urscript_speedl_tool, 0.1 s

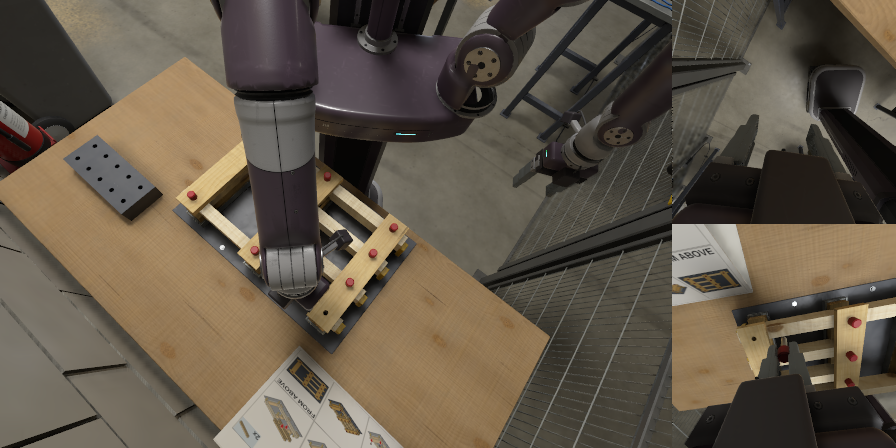R -28 577 89, -1 100 1, -77 -1 64, 16. L 511 613 342, 0 100 0, -96 0 27, 69. Base. Camera 768, 7 93 35, 100 -7 0

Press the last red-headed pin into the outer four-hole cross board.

speedl(in_tool([-0.014, -0.143, 0.023, 0.00, 0.00, 0.00]), a=5) # right
rq_move(254) # right
speedl(in_tool([0.000, 0.000, 0.000, 0.00, 0.00, 0.00]), a=5) # left
rq_move(67) # left
set_base([0.000, 0.000, 0.00])
